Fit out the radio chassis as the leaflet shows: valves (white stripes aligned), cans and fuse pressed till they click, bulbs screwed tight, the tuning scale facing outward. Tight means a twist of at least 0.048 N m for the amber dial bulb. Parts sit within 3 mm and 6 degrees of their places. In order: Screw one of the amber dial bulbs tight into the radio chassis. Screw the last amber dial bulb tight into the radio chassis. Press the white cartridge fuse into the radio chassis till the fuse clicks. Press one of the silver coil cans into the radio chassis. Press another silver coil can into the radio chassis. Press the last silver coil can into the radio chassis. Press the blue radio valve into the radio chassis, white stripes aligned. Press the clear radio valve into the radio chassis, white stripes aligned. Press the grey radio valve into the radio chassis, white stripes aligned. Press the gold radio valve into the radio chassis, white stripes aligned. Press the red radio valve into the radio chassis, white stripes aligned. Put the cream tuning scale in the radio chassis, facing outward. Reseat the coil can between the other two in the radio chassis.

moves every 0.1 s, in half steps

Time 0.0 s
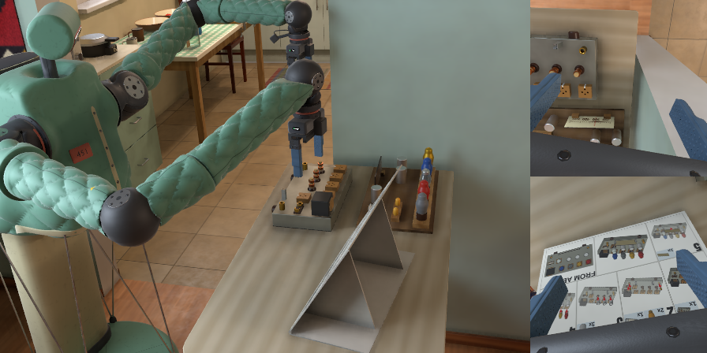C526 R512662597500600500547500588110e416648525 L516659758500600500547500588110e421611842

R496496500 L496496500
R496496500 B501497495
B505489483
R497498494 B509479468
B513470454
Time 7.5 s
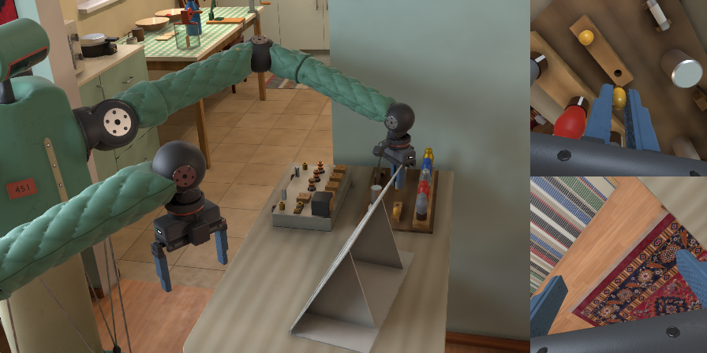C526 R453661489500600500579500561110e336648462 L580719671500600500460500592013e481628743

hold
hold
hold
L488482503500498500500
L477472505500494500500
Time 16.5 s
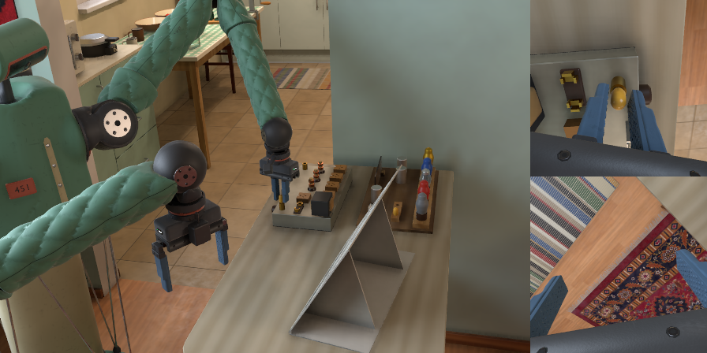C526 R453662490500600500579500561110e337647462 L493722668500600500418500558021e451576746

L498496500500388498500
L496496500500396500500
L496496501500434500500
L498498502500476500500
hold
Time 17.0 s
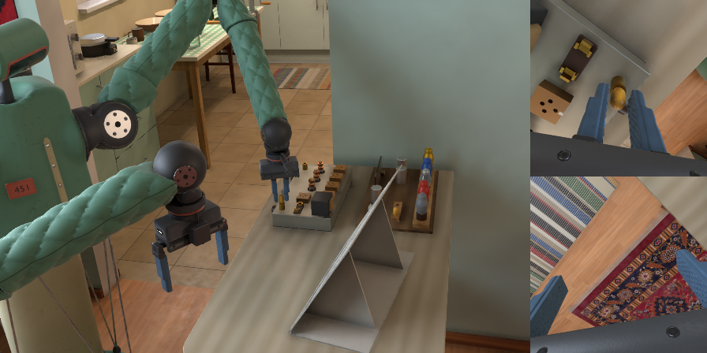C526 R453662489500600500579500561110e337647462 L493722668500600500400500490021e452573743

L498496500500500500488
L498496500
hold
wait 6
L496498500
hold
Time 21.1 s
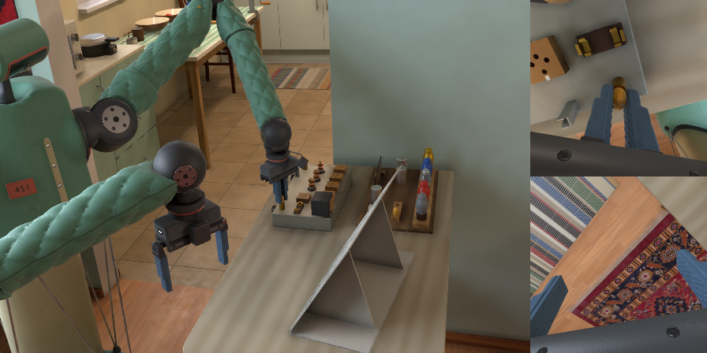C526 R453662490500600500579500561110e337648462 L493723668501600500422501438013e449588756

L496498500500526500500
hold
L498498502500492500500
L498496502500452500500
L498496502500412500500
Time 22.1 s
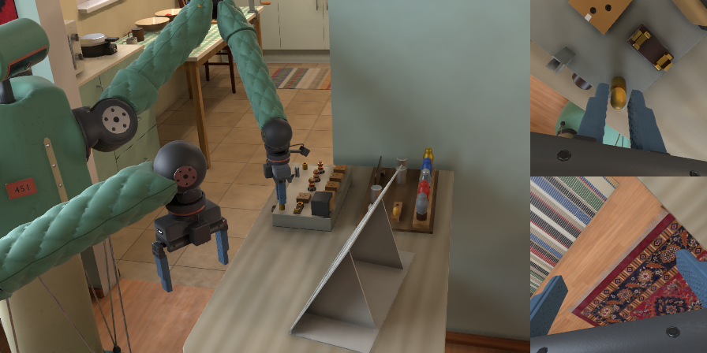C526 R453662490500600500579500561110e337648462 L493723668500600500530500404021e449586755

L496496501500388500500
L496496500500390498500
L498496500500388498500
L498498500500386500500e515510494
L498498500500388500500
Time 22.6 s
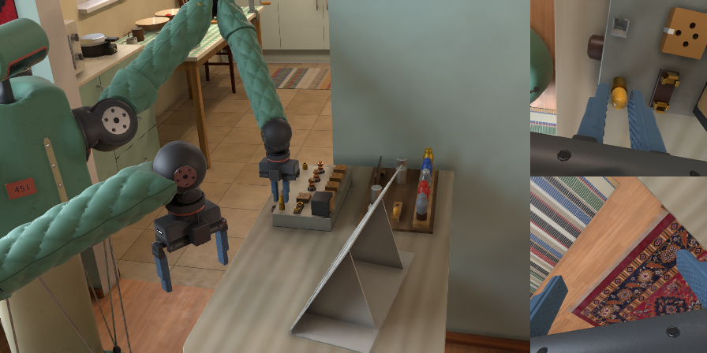C526 R453662489500600500579500561110e337648462 L493723668500600500597500475021e450584753

L498496500500388500500
L498496500500386500500
L496496501500388500500
L496496501500388500500
L498496502500388500500
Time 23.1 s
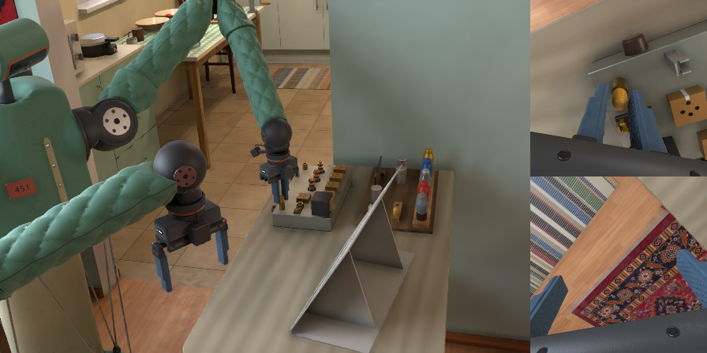C526 R453662489500600500579500561110e337648462 L493723668500600500571500570021e450582751

L498498500500388500500
L498498500500388500500
L498496500500388500500
L498496502500386500500
L498496500500390498500e513504492
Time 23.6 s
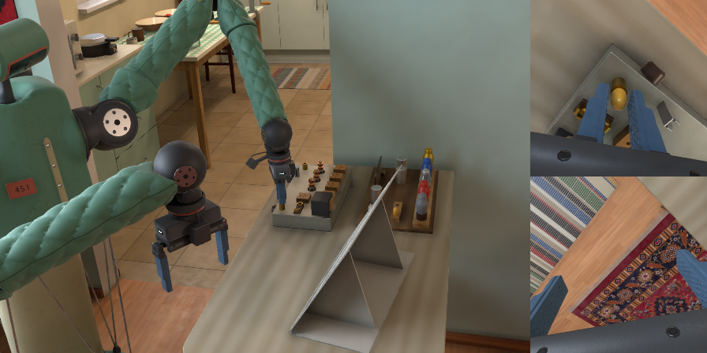C526 R453662489500600500579500561110e337648462 L493723668500600500477500597021e451579749

L498496500500390498500
L498498502500386500500
L498498502500386500500
L496496500500386500500
L496496500500388498500
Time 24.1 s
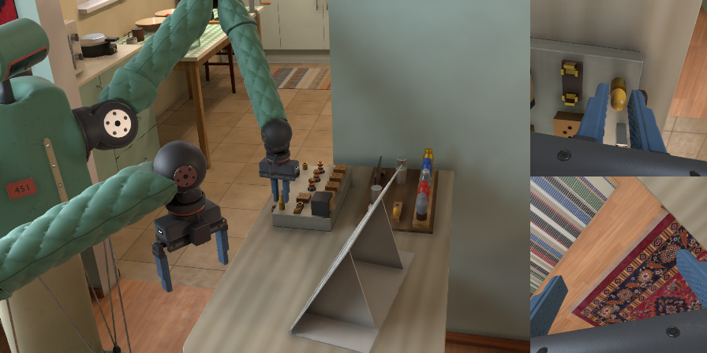C526 R453662489500600500579500561110e337648462 L493723668500600500405500530021e451576746

L498496502500394498500
L498496502500432500500
L498496502498474500500
hold
L498498500500500500488
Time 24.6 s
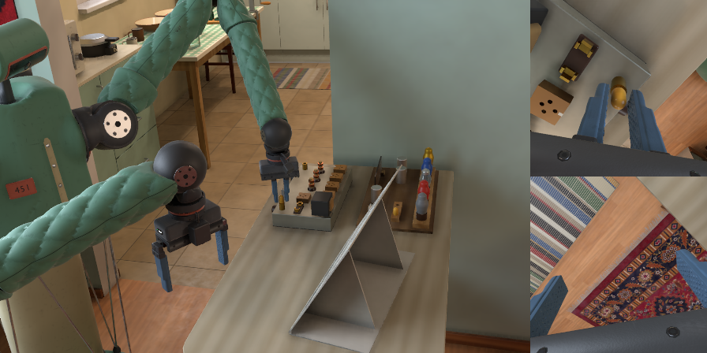C526 R453662490500600500579500561110e337648462 L493723668500600500401500490021e451574744

hold
hold
hold
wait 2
L496498500500546500500
L496498500500592500500
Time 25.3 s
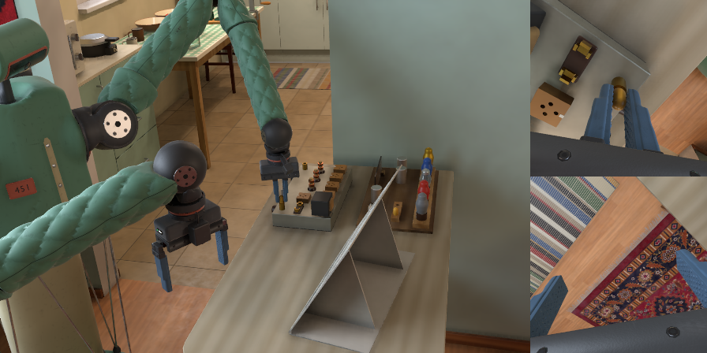C526 R453662489500600500579500561110e337648462 L493723668500600500400500502013e452575744

L496498500498612500500
L496498500498614500500
L496498500500614500500
L496498500500616500500
L496498500498614500500
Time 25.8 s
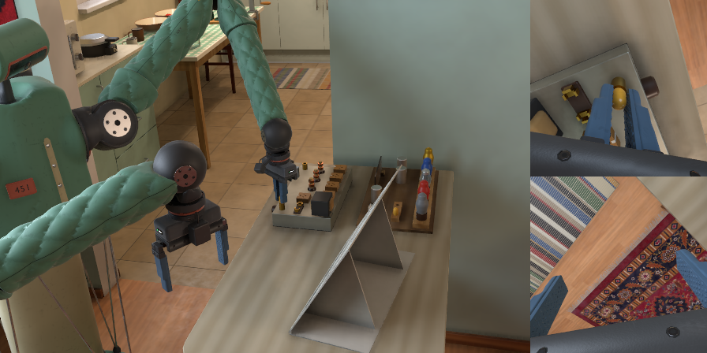C526 R453662490500600500579500561110e337648462 L493723668500600500449500586013e451578748

L496498500498614500500
L496498500500614500500
L496498500500614500500
L496498500500612500500
L496498500500616500500
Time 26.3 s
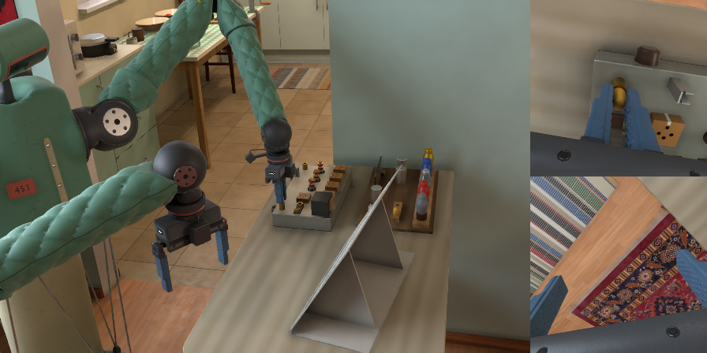C526 R453662490500600500579500561110e337648462 L493723668500600500547500588013e450581750

L496498500500616502500
L496498500500614502500
L496498500500614500500
L496498500500614500500
L496498500500614502500e511526509
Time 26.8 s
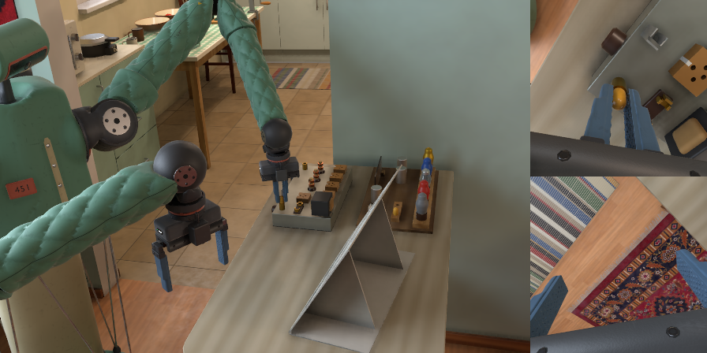C526 R453662490500600500579500561110e337648462 L493723668500600501600500504013e450583752

L496498500500612502500
L496496500500614500500
L496498500500614500500
L496498500500614502500
L496498500500614502500
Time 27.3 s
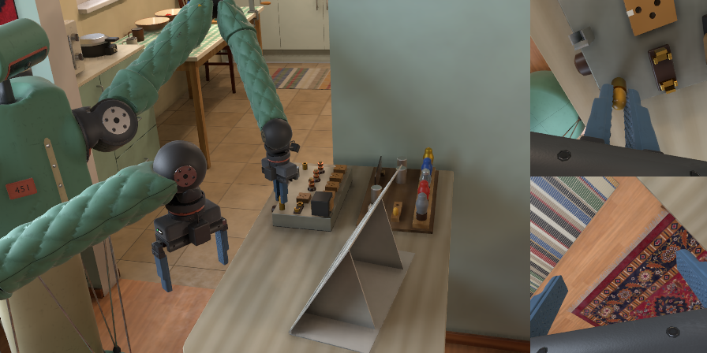C526 R453662489500600500579500561110e337648462 L493723668500600501555501416013e450586754

L496496500500612500500
L496496500500614500500
L498496500500616500500
L500498500498612500500
L500498500498612500500e509520507
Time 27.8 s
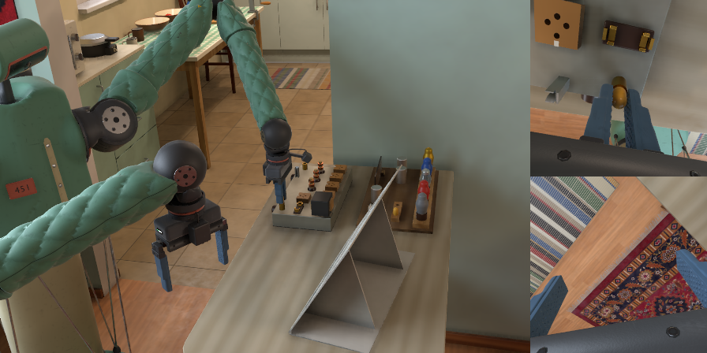C526 R453661490500600500579500561110e337648462 L493723668500600500458500409014e449587755

L498498500500608500500
L498498500500568500500
hold
hold
hold
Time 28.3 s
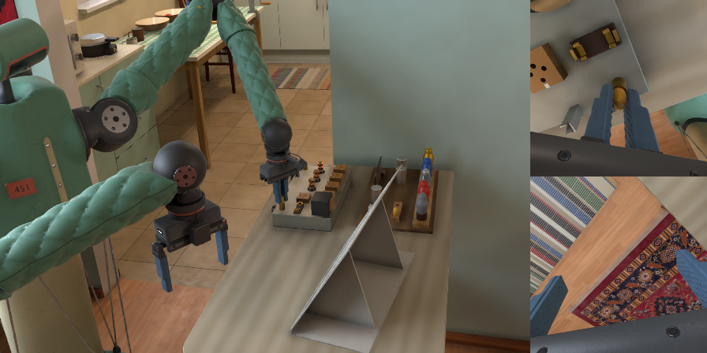C526 R453662489500600500579500561110e337648462 L493723668500600500419500442013e449588756

L496496500500500500514
L496496500500500500508
hold
hold
hold
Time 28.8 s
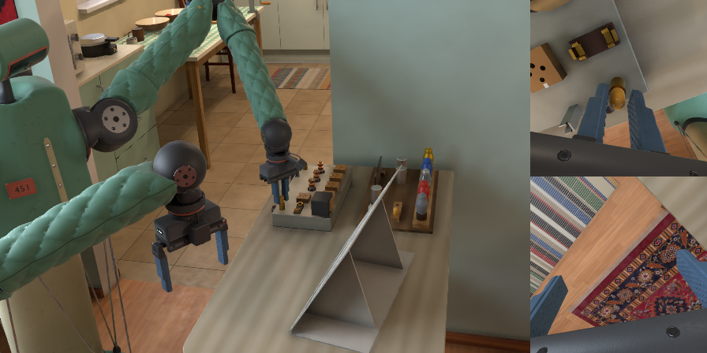C526 R453662489500600500579500561110e337648462 L493723668500600500419500442021e449588756

hold
L498488502
L498472500
L506448499500490498500
L518424498500468500500
L541422497500444500500
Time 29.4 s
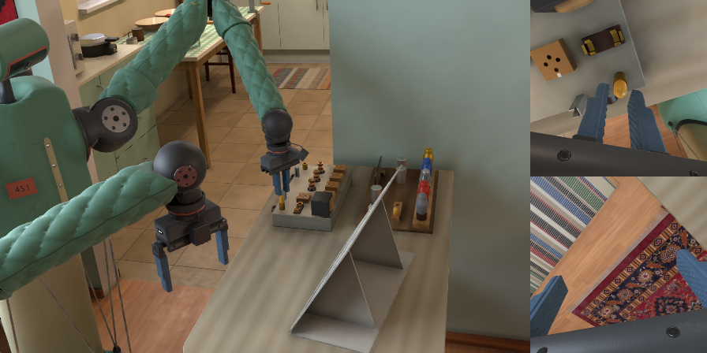C526 R453662490500600500579500561110e337648462 L495713667500600500425500434021e444584757

L567442492500422500500
L584468490500406500505
L588492489500396500500
L584504490500394500503
L578506489500394498500e561520461
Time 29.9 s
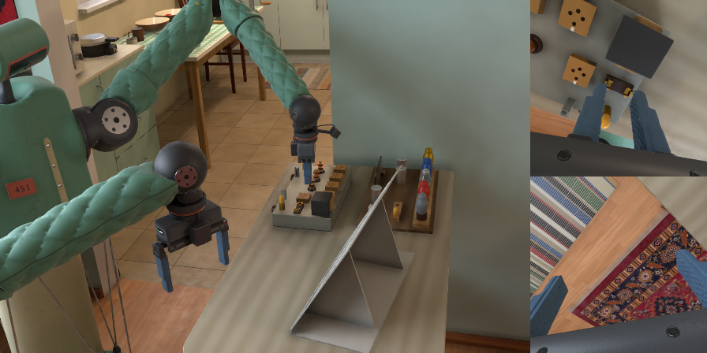C526 R454662490500600500579500561110e337648462 L516707665499600500500500400026e451585753

L574504491500394498500e559518461
L570504490500392498500e557520461
L569506492500394498500e555524462
L571506493500394500500e555526460
L574506491500394500500e555528460
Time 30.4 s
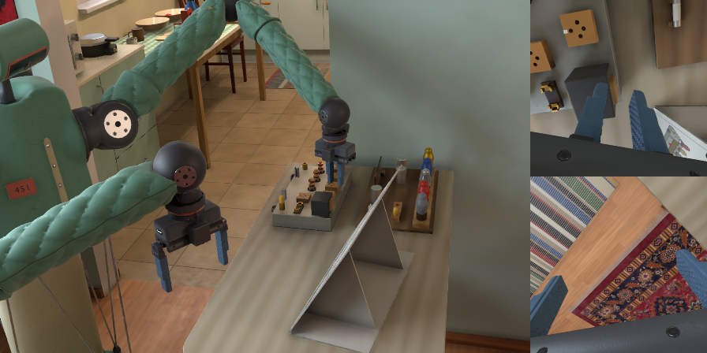C526 R453662489500600500579500561110e337648462 L535709662499600500582501443024e463588744

L574506491500392498505e555528460
L574504491500392498500e553530460
L576504491500392498500e556532456
L580508490500394498497e556538454
L584508488500396498500e558544453
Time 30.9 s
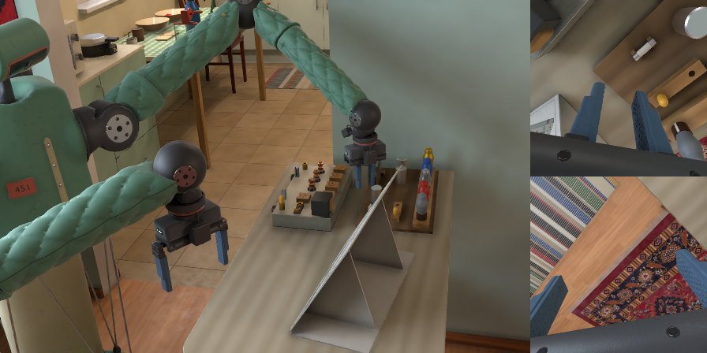C526 R453661489500600500579500561110e336647462 L557711660499600500593501538029e474592733

L586520488500400500500e563554449
L588534489500404500500e566580458
L567544492500428498500e555602483
L538542499500460498500
L512526501498484498500
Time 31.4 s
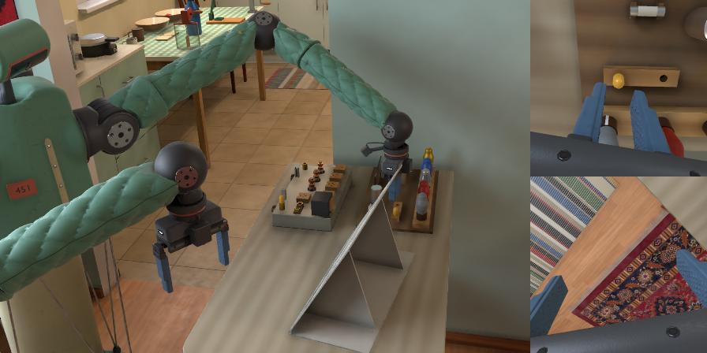C526 R454662490500600500579500561110e336648462 L576722658498600500546501589026e486608727

hold
L494498499500500498500
hold
hold
L498508500
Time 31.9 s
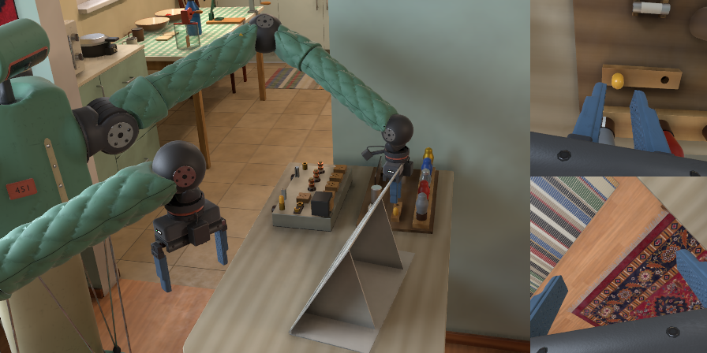C526 R453662489500600500579500561110e336648462 L576723657499600500544500590026e486609727

L496518498
L496532498
L496538498
L494536501
L496522501e515532490
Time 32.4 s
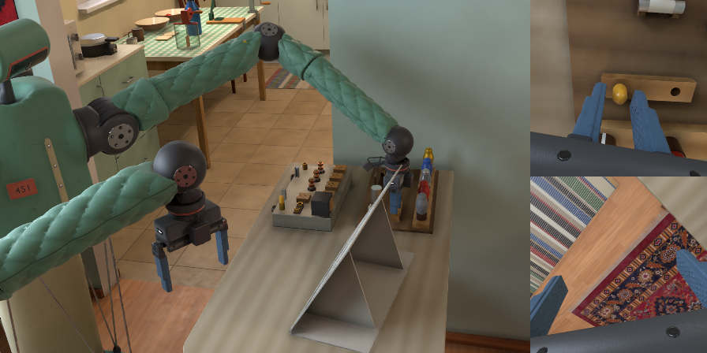C526 R453662489500600500579500561110e336648462 L576732657499600500544501590026e488615727

L496508500
L496498500500500498483
L496496501
L496496501
hold
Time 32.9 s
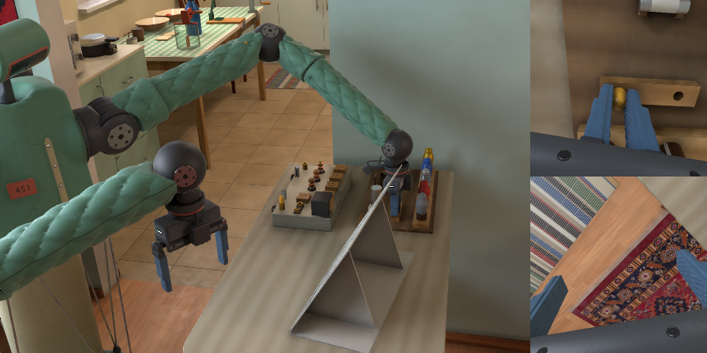C526 R453662489500600500579500561110e336648462 L576734657500600500544500590013e489615726

hold
hold
hold
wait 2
L496484501
L496468501
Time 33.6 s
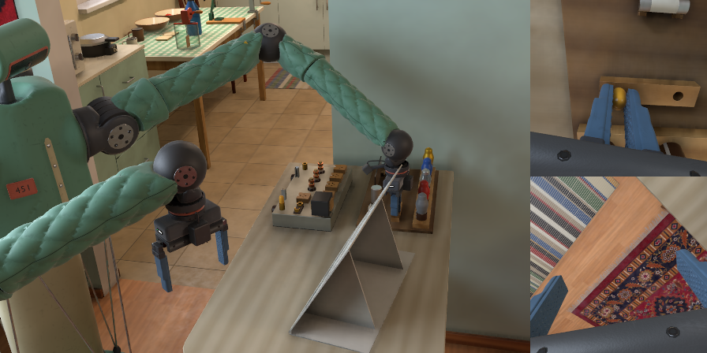C526 R453662489500600500579500561110e336648462 L576733657500600500544500590013e489615726

L496442500
L496426500
L496434500e499482492
L494456499
L496478500
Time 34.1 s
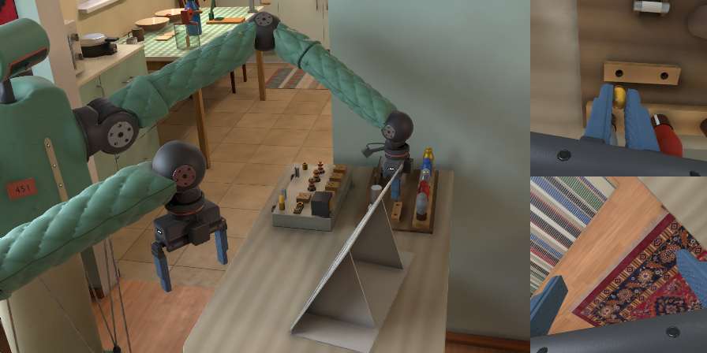C526 R453661489500600500579500561110e336647462 L576719657500600500544500590013e486607727

hold
L498496502
hold
hold
hold
